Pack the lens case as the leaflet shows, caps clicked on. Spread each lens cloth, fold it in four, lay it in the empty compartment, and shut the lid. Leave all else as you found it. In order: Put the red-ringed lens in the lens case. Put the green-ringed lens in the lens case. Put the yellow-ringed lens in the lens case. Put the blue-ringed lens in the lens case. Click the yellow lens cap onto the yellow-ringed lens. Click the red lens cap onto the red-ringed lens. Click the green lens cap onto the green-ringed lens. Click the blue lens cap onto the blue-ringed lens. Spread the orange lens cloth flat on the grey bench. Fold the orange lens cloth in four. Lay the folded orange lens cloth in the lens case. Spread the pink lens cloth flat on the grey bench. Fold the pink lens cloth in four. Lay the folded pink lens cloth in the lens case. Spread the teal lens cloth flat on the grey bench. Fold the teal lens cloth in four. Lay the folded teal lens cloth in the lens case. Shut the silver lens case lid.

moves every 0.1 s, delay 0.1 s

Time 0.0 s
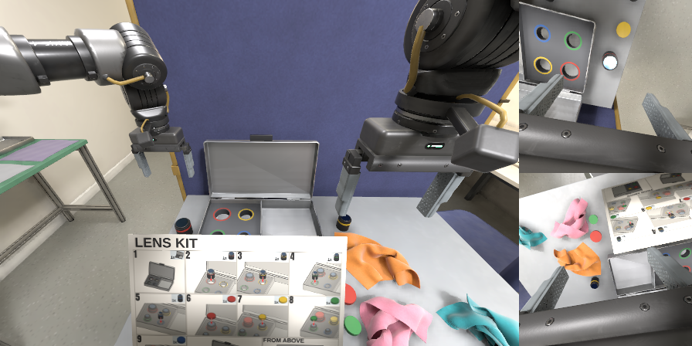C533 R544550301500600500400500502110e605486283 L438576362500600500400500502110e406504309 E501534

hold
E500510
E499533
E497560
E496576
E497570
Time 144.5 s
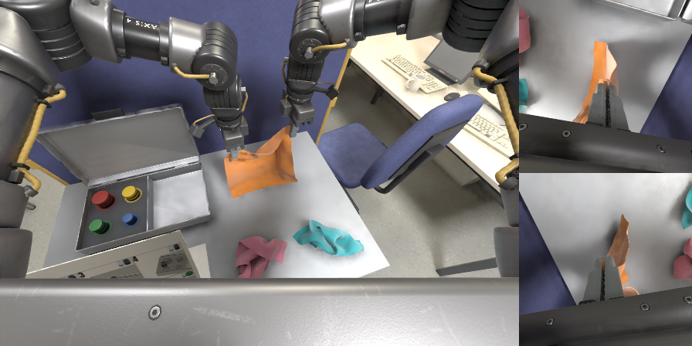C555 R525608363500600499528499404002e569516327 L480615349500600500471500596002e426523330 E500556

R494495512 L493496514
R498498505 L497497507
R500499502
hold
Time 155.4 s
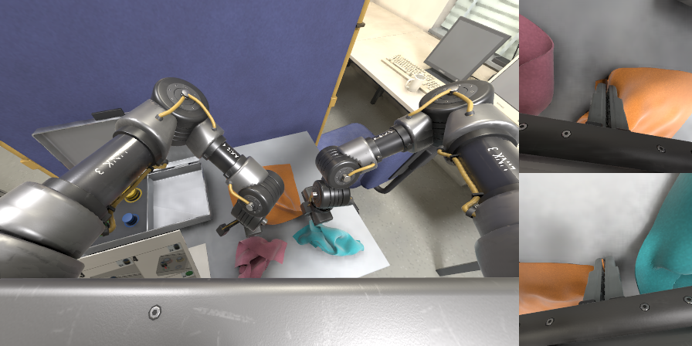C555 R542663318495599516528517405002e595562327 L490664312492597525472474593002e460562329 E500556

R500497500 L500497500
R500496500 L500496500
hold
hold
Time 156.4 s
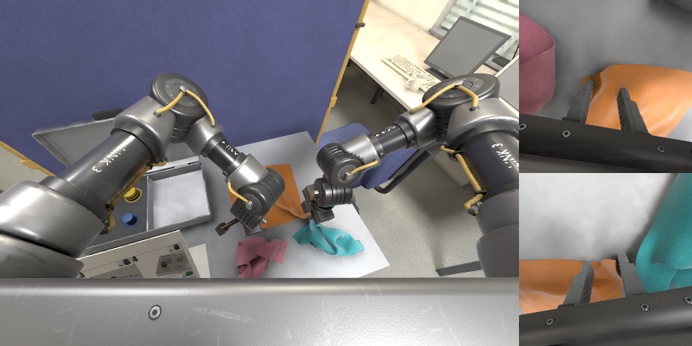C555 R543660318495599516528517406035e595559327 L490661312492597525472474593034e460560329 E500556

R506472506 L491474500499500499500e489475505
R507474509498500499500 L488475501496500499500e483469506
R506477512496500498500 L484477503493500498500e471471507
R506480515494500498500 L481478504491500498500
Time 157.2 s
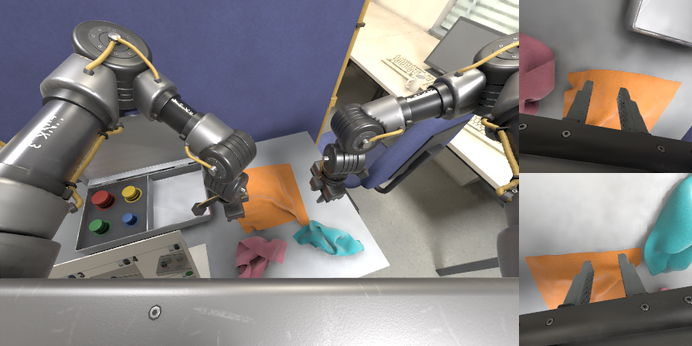C555 R548641327498600506528506404035e602540325 L478642314497599510472490595034e434540333 E500556

R506486512495500499500 L483484504493500497500
R504491508497500499500 L488490502495500498500
R503496504 L494495501
L499498501499500500500
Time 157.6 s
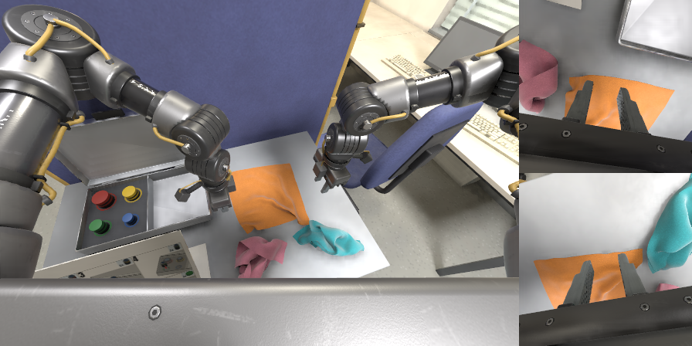C555 R550636331500600500528500404035e603537324 L472637316500600501472499596034e423537332 E500556

hold
hold
hold
R497504496500501500495 L504505497500501500496
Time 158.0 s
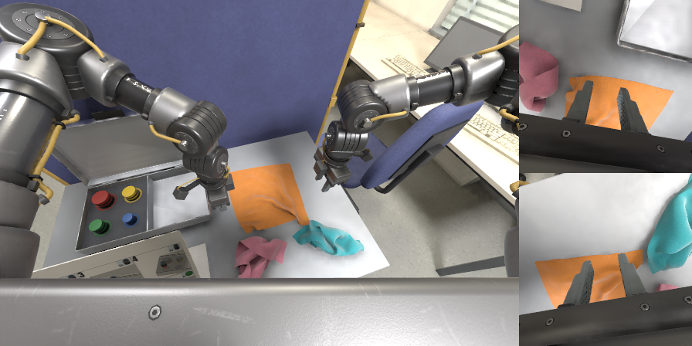C555 R550636332500600500528500404035e602536324 L472636316500600500472500596034e422536332 E500556

R494509491 L510511495
R490516485500502500500e489510506 L517518492500502500500
R488520482500503500500 L521523490500503500500
R487522480500504500500 L524527488500504500500
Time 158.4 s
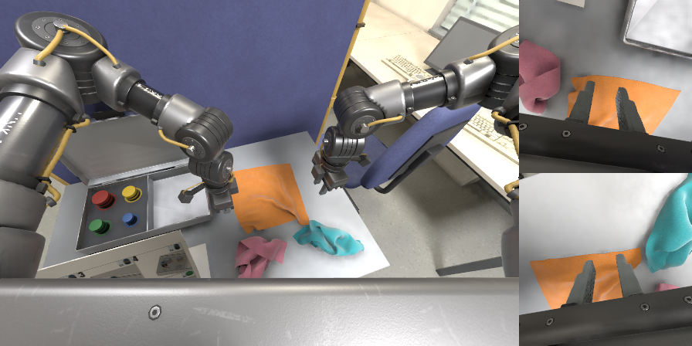C555 R548640328500600500527500404030e599540326 L476641314500600500473500596030e429542333 E500556

R486522480500504500500 L524527488500504500500e532523502
R487524480500504500500 L523526490500504500500
R489525481500503500500 L520525492500503500500
R491528483500502500500 L517526493500502500500
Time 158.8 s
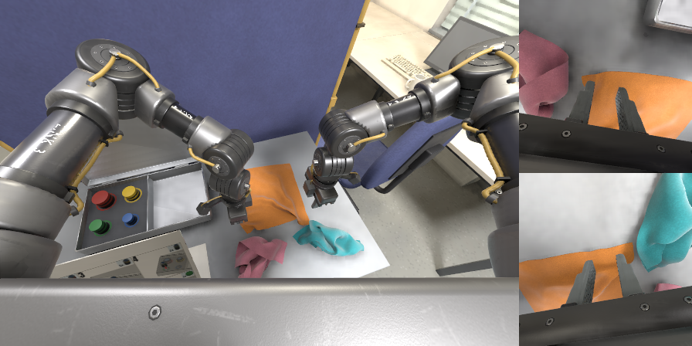C555 R543648321500600500522500402030e594546328 L484650310500600500478500598030e438549334 E500556

R492529486 L514525495
R495524490 L510519497
R497517493 L505513499
R499513497 L502511499
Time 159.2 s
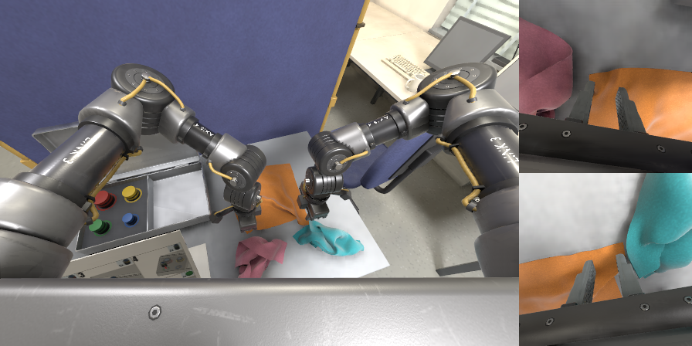C555 R540659316500600500520500402030e590557329 L490660308500600500480500598030e445558333 E500556

R500513498 L501512500
R500512499 L500512500
R500510500e498505500 L500510500
R500507500 L500506500
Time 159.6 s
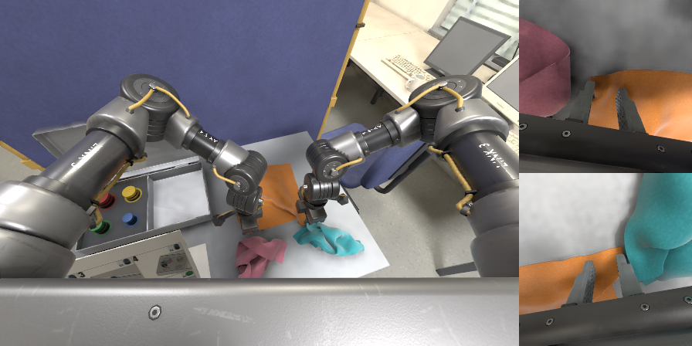C555 R540665315500600500520500402030e589562329 L491665308500600500480500598030e445563332 E500556

R500503501 L500504500
hold
R500502500
hold
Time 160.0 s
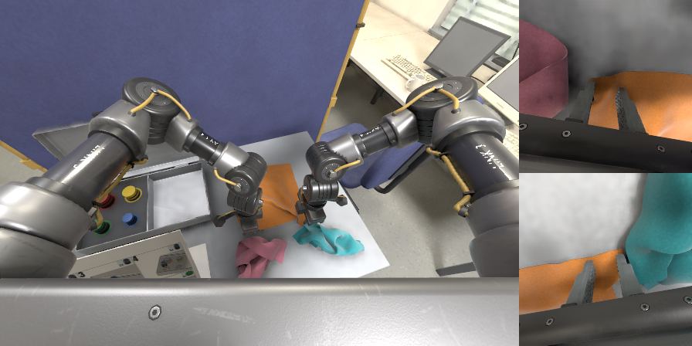C555 R540666315500600500520500402030e589562329 L491666308500600500480500598030e445564332 E500556

hold
L498502499
L497503498
L494503497
L492503496
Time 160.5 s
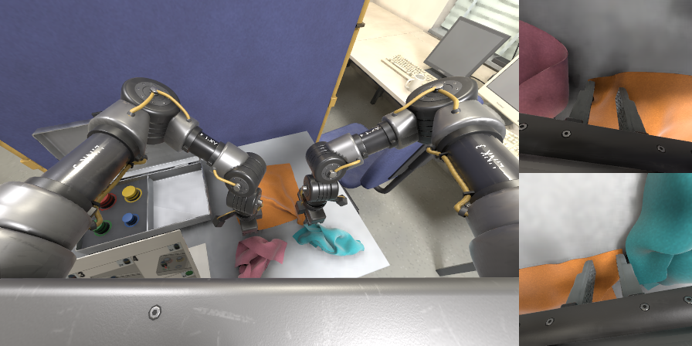C555 R540666315500600500520500402030e589562329 L490666308500600500480500598030e444564332 E500556

L490503496
L489503496500501501500
L489503496e495499501
L489503496
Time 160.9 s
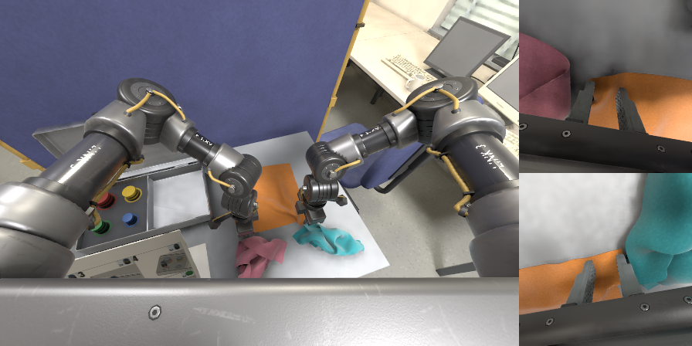C555 R540666315500600500520500402030e589562329 L487666306500600500480500598030e443564332 E500556

L489503495
L489503495500501500500
L489503495
L491503496
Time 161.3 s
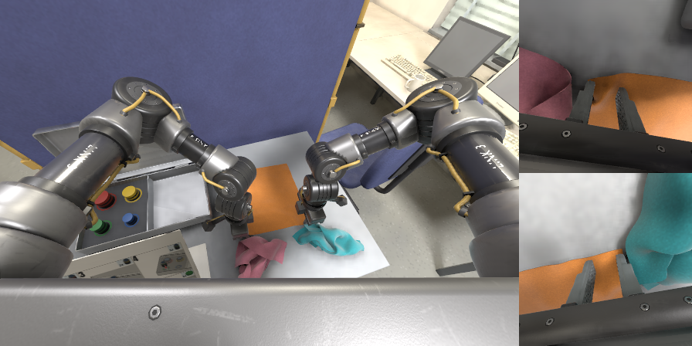C555 R540666315500600500520500402030e589562329 L484666305500600500481500598030e440564333 E500556

L493503497
L494503498
hold
hold
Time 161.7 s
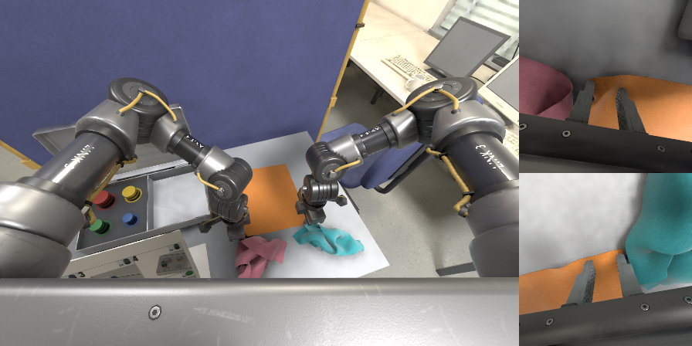C555 R540666315500600500520500402030e589562329 L481666304500600500481500598030e438564333 E500556

hold
R500501500
hold
R500498501 L498500500
R499493502 L498495500
R499487503 L498488501500500501497
R498482504 L499482502500500500503
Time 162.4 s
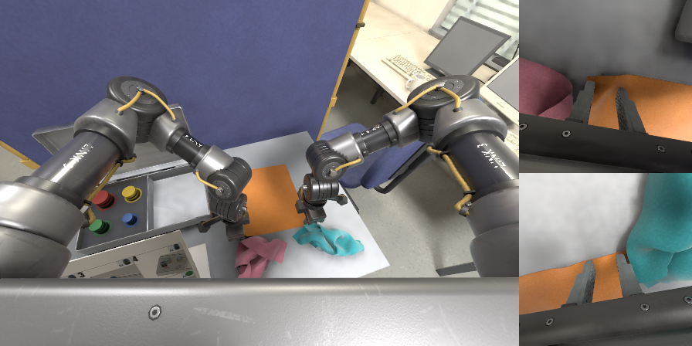C555 R540664315500600500520500402030e589561329 L481664304500600500481500598030e438563332 E500556

R499480504 L499480502
R499480504 L499480502
R499485502 L499485502500500500497
R499489503 L500489502
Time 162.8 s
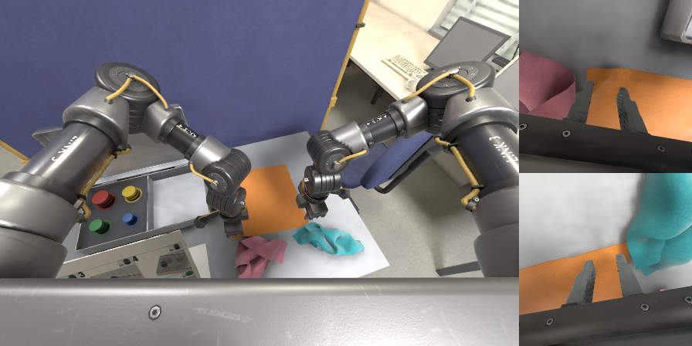C555 R539657317500600500520500402030e589555330 L481657305500600500481500598033e437557333 E500556

L500495501
hold
hold
hold
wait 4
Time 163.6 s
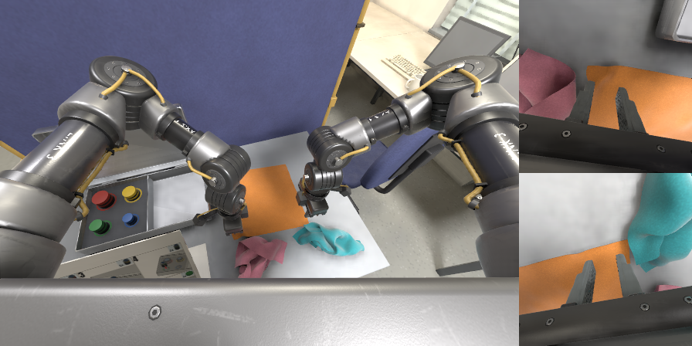C555 R539655317500600500520500402030e589553330 L481655305500600500482500598030e437555333 E500556

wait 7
R499506494500498500500 L500506496500496500500e505504499
R499513489500495500500 L499513492500493500500
R499518488 L499517491
R500518493 L500517494
R501517497 L501516497
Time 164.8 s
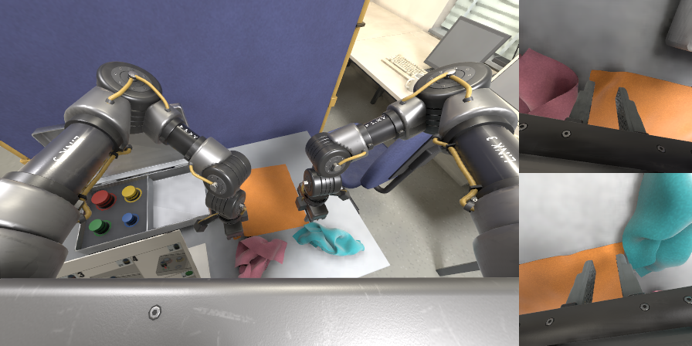C555 R539659314500600500524500403030e588558330 L480660302500600500476500597030e438560333 E500556

R501515499 L500515500
R500511500 L500511500
R499508500 L499508500
R499505500 L500505499
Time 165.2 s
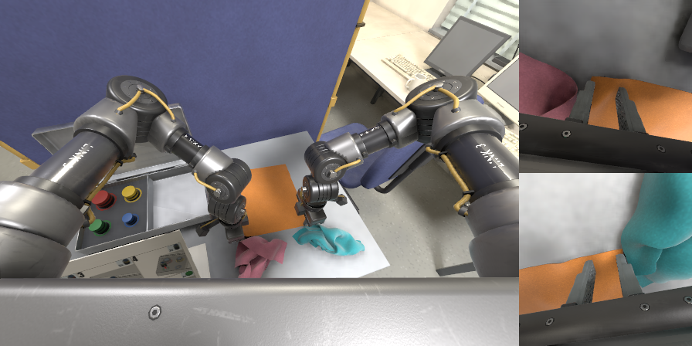C555 R539664313500600500524500403030e588562329 L480665302500600500475500597030e438563332 E500556

R500503500 L500504500
hold
R500502500500500500491 L500503500500500500490
R500502502 L499503501500499500490
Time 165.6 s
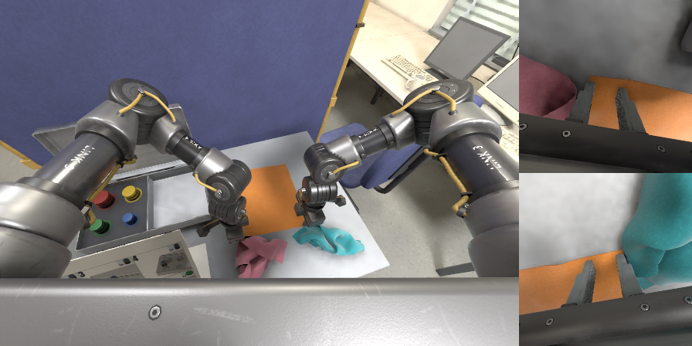C555 R539665314500600500524500403030e588563329 L480665302500600500476500597030e438564333 E500556

R499502503499500500490e498497501 L499503502500500500490
R499502504500500500492 L499503504
R499502505500500500490 L499503505500500500490
R499502505 L498503506
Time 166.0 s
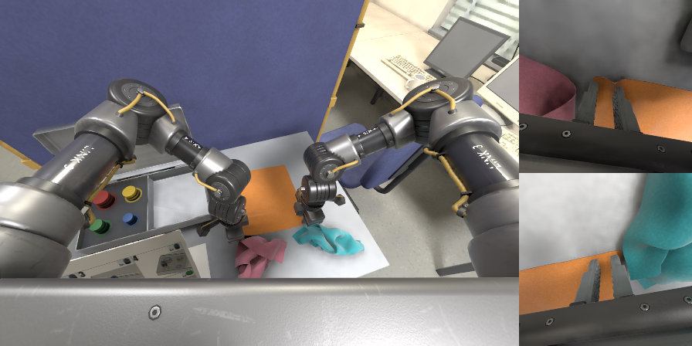C555 R539666315500600500524500403016e587562330 L480666303500600500476500597021e437564333 E500556

R499502505500500500495 L498503506500499501490
R499502505 L498503505500500501492
R500502505500500500495 L498503505500500500494
R500502505 L498503505
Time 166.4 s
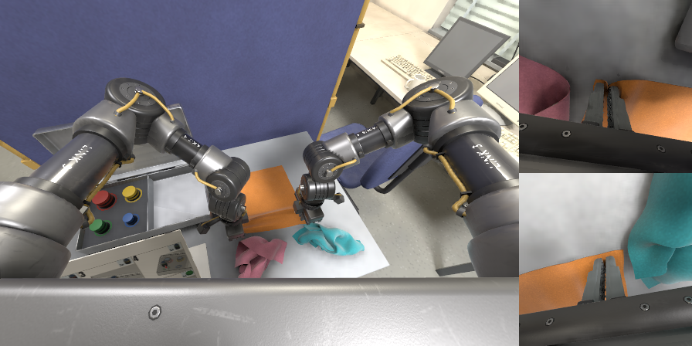C555 R538666316500600500525500403000e587562330 L480666305500600500475500597003e436564333 E500556

R500502504 L498503505500500500495
hold
R500502503
R500502502
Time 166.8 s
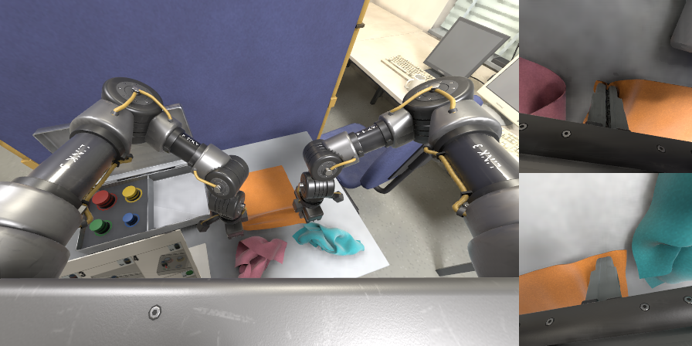C555 R538666317500600500525500403000e587562330 L480666306500600500476500597002e436564333 E500556

hold
hold
R500497501
R500493501500500500522
R500492500
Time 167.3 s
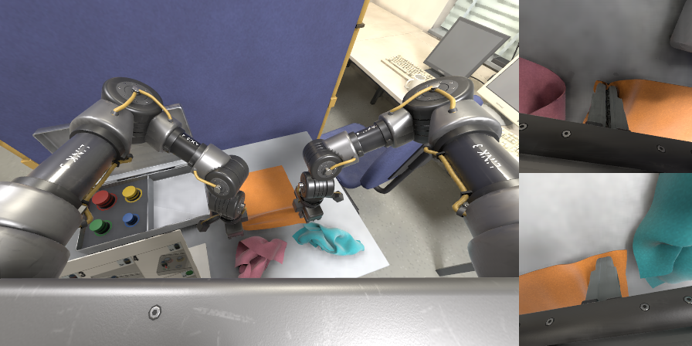C555 R538665317500600500525500403000e587561330 L480666306500600500476500597002e436564333 E500556

R500495499500500500540
R500498499500500500530
R500500500
hold
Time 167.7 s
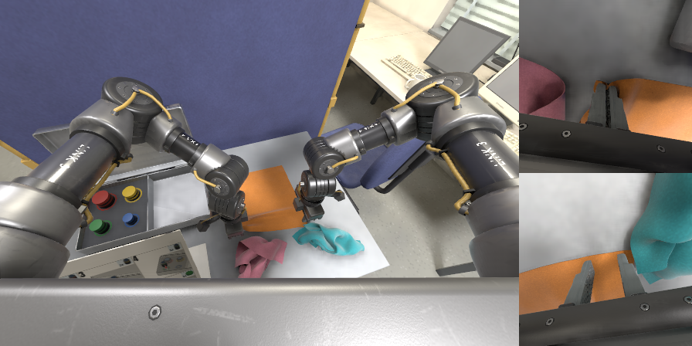C555 R538663317500600500525500403042e587560330 L480666306500600500476500597002e436564333 E500556

hold
R500501500
R500502500
R500505500
R500508500
